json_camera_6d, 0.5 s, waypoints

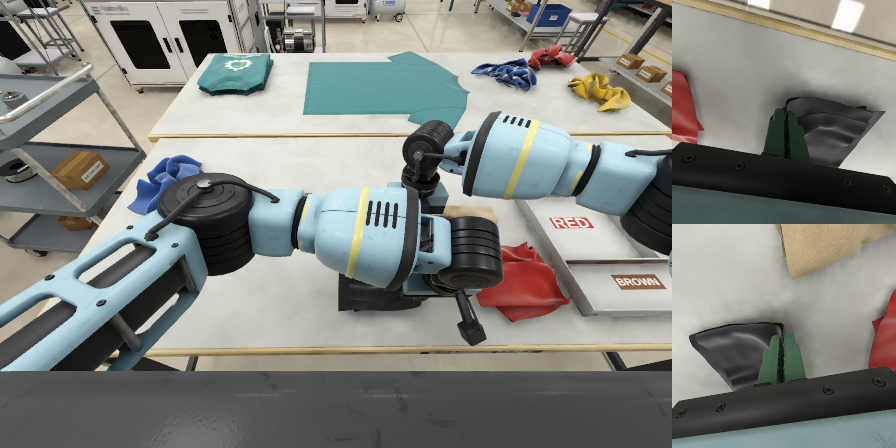R 158 19 591, 0 73 68, 100 0 0, 4. L 162 135 502, 0 47 88, -100 0 0, 2. Base. Head 0 52. Camera 1359, 0 -62 -79
{"right": {"position": [0.158, 0.019, 0.591], "rotation": [0.000, -0.679, 0.735, 1.000, 0.002, 0.001], "gripper": 0.004}, "left": {"position": [0.162, 0.135, 0.502], "rotation": [0.004, 0.880, -0.475, -1.000, 0.005, 0.001], "gripper": 0.002}, "base": [0.000, 0.000, 0.000], "head": [0.000, 0.908]}

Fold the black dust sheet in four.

{"right": {"position": [0.184, 0.037, 0.618], "rotation": [0.000, -0.680, 0.733, 1.000, 0.002, 0.001], "gripper": 0.000}, "left": {"position": [0.185, 0.154, 0.528], "rotation": [0.010, 0.877, -0.481, -0.999, 0.026, 0.026], "gripper": 0.000}, "base": [0.000, 0.000, 0.000], "head": [-0.015, 0.897]}
